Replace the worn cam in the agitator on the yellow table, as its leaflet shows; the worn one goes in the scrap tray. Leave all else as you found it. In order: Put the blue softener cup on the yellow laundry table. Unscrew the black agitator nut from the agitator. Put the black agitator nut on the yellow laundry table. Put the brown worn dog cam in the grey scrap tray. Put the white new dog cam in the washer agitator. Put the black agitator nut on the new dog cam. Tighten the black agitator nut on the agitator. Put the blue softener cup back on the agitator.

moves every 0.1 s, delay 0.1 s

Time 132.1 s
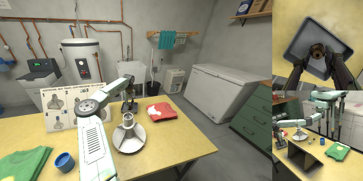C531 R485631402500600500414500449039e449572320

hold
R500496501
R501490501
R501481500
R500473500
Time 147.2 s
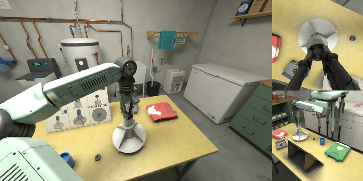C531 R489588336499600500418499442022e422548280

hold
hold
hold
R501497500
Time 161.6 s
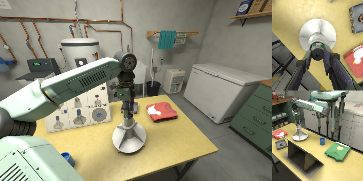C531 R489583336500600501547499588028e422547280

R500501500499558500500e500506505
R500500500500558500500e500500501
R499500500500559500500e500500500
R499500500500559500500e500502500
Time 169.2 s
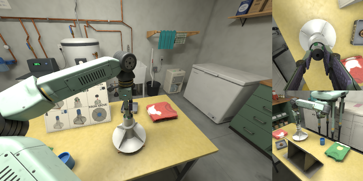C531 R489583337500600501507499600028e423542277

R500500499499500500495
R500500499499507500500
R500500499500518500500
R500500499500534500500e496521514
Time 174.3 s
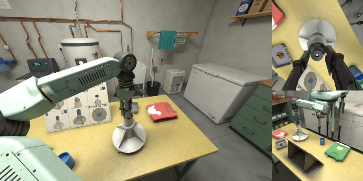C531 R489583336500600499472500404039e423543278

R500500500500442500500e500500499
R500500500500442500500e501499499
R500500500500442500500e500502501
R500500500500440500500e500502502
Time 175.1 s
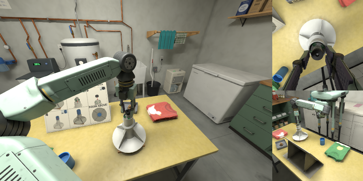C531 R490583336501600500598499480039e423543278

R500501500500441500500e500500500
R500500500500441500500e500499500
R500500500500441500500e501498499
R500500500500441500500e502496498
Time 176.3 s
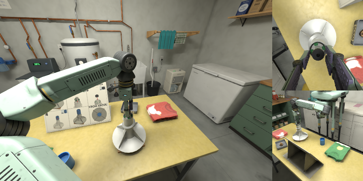C531 R489583337500600501507500600039e423543278

Re499503503
R500500500
hold
hold
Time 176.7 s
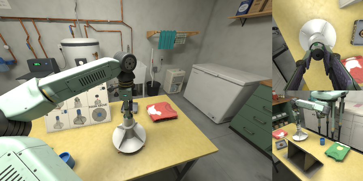C531 R489583337500600501507499600029e423544278

hold
R500500500499505500495
R500500500499516500500
R500500500500531500500
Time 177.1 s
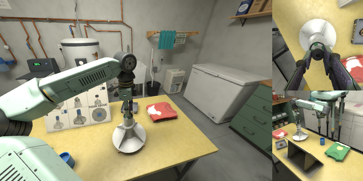C531 R489583337500600500512500599028e423544279

R500500499500545500500
R500500499500555500500e497519513
R500500499500558500500e499510506
R500500499500559500500e500503502
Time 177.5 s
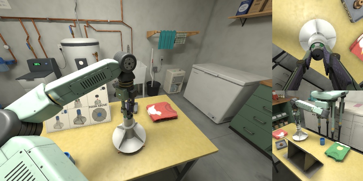C531 R489584336500600501570500572028e422551283

R500500500500559500500e501498499
R500500500500559500500e501496497
R500500500500558500500e500501501
R501500499500560500500e500502502
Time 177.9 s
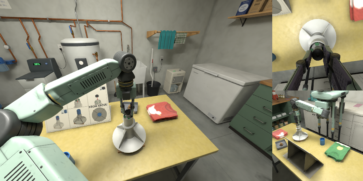C531 R489583336500600500600500497028e422551283

R501500499500560500500e500499500
R501500499500558500500e501498499
R501500499499558500500e501500501
R501500499499558500500e501500501
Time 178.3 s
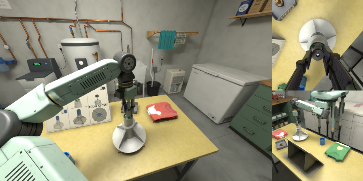C531 R489583336500600500565500424028e422552283

R501500499500559500500e500501501
R501500499500559500500e500501501
R501500499500560500500e500498499
R501500499500558500500e500501500
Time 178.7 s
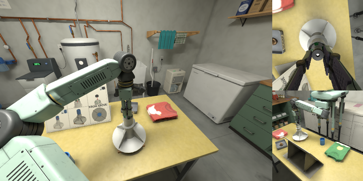C531 R489583336500600500487500401028e422552284

R501500499500559500500e500502501
R501500499500559500500e500500500
R501500498500559500500e500496497
R500501498499558500500e500497498
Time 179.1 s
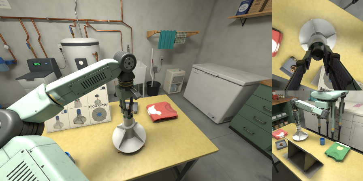C531 R489583336500600500419500442028e422552284

R500500498499560500500e500500500
R500500498499553500500e499503502
R500501498500542500500e500499500
R500501498500528500500
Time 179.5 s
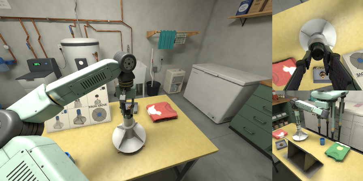C531 R488584336500600500401500517028e422552284

R500501498499514500500
hold
hold
R500500500500500500500
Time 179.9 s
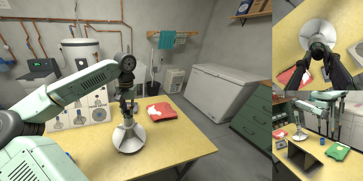C531 R489584336500600500406500535028e421553284

hold
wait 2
R500500499500500500515
R500500500500500500511
hold
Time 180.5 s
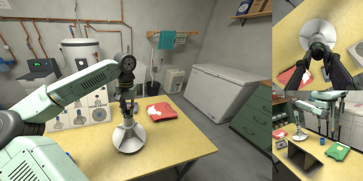C531 R489584336500600500406500535031e421553284

R500500500
R500500500500499500500
R500500499500491500500
R500500499500480500500
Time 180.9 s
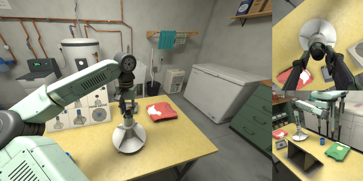C531 R489584336500600500406500534039e421553284

R500500499500465500500
R500500500500451500500e505473483
R500500500500443500500e505477486
R499500500500442500500e503489493
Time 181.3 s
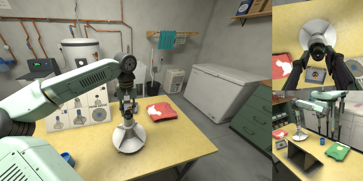C531 R489584336500600500402500479039e422547280

R500500500500442500500e501498498
R500500501500440500500e500501501
R500499500500441500500e499503502
R500500500500440500500e500497498
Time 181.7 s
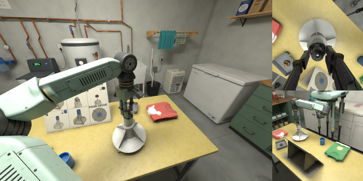C531 R489584336500600500449499414039e423544278

R500501500500442500500e500497497
R500500500500441500500e500499499
R500500500500441500500e499501499
R500500500500442500500e500499499
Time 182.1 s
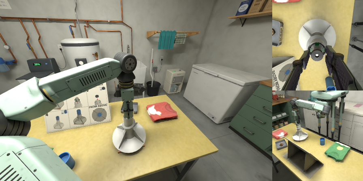C531 R489584336500600499529499404039e423543278

R500500500500441500500e499501500
R500500500500441500500e499503501
R500500500500441500500e500501500
R500500500500442500500e500499500
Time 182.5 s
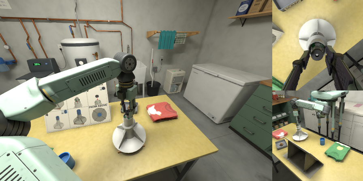C531 R490584336501600500590499457039e423543278

R500499500500441501500e499501501
R500500500500440501500e499503502
R500500500500441500500e500501500
R500500500500441500500e500499499
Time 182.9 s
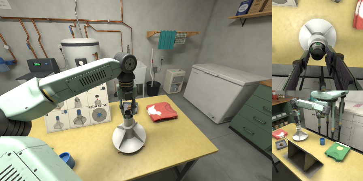C531 R489584336500600500593500538039e423544278

R499500500500441500500e499501500
R500500500500442500500e499503502
R500500500500449500500e500500500
R500500500500462500500
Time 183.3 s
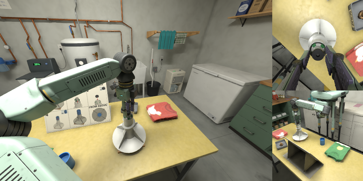C531 R489584337500600500535500594039e423544278

R500500500500477500500
hold
R500500500500498500500
hold
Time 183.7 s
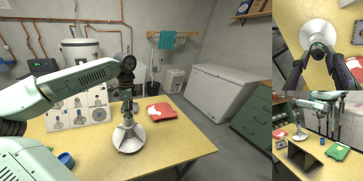C531 R489584337500600500507500600039e424541276

R500500500500500500485
hold
hold
hold
R500500499
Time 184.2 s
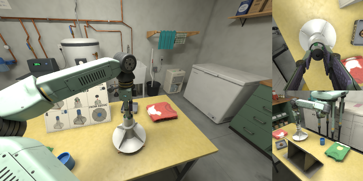C531 R489584337500600500507500600029e424541276

hold
R500500499500500500495
R500500499500508500500
R500500499500520500500e497513509
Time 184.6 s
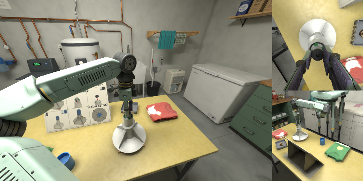C531 R489584337500600501508499600028e424541276

R500500499499536500500
R500500499500549500500
R500500499500557500500
R500501499500560500500e498516511
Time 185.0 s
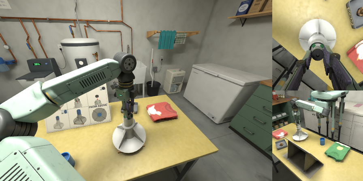C531 R489584337500600501558499581028e422548281

R500501499499559500500e500502502
R500501499500560500500e501496498
R500501499500560500500e500502501
R501501499500560500500e500502501
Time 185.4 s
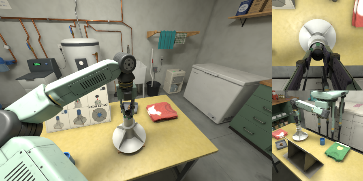C531 R489584336500600501599500511028e421552283

R501501499499559500500e501499500
R501501499499560500500e501498500
R501501499500559500500e500500501
R501501499500559500500e500501501
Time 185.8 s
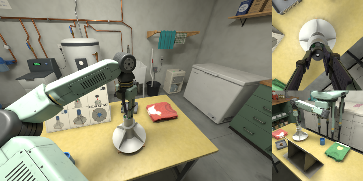C531 R489584336501600500576500435028e422552283

R501501498500560500500e500501501
R501501498500559500500e500501501
R501501498500560500500e501498499
R501501499500559500500e501501501
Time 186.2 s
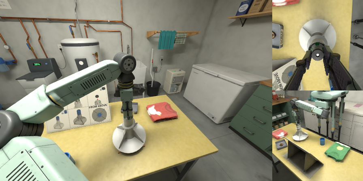C531 R489585336500600500502500400028e421553283

R501500499500559500500e500502502
R501500498500559500500e500499500
R501500498500560500500e500496497
R501500498500559500500e500502501
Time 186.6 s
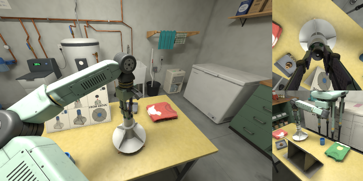C531 R489584336500600500428500431028e421552284

R501500499500560500500e500502501
R501500499499560500500e500499500
R501500499499550500500e500499499
R500500499500540500500
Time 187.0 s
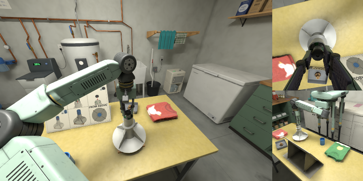C531 R489584336500600500400500506028e422552284

R500500499500525500500
hold
hold
R500500499500501500514
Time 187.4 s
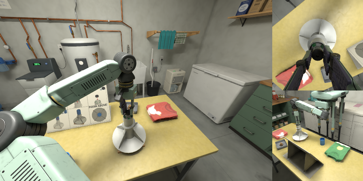C531 R488584336500600500406500534028e421554285

R500500499500501500511
hold
hold
R500500500499499500500
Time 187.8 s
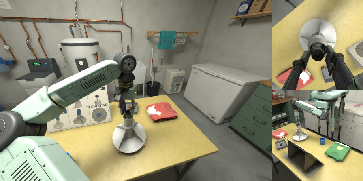C531 R488584336500600500406500535040e421555285

R500500500499491500500
R500500500500480500500
R500500500500464500500e502479486
R500500500500452500500
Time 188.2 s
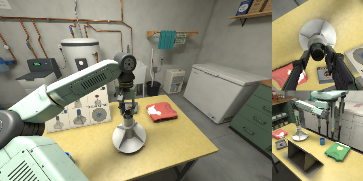C531 R488584336500600500401500517040e421553284

R499500500500443500500
R500500500501442500500e503485490
R500500500500441500500e500497498
R501500501500442500500e499504503
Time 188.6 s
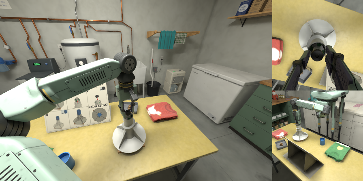C531 R489584336500600500419500441040e423543278

R500500501500442500500e501498498
R500499500500440500500e501497498
R499499499500440500500e500499499
R500500500500440500500e499500500
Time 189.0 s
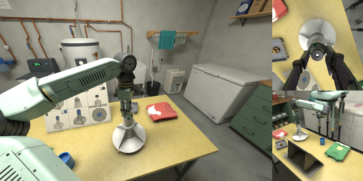C531 R489584336500600499488499401039e423543278

R500501500500442500500e500499499
R500500500500441500500e500501500
R500500500500442500500e499503501
R500500500500440500500e500501501
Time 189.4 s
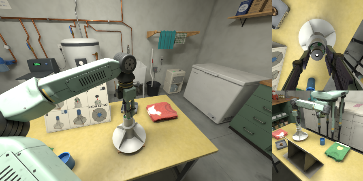C531 R489584336501600500565499424039e423543278

R500500500500440500500e500499500
R500500499500442501500e500501501
R500500500500441500500e500503502
R501500500500442500500e500501501
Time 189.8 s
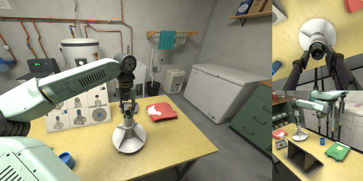C531 R489584336500600500600500498040e423543278

R500500500500442500500e500499499
R500500500500442500500e500501501
R500500500500441500500e499503502
R500500500500441500500e501497498
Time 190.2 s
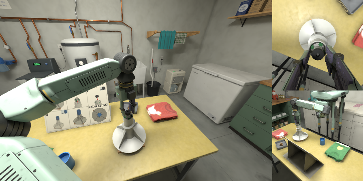C531 R489584336500600500570500571040e423544278

R500500499500448500500e501496498
R500500499500460500500e500499499
R500500500500476500500
hold
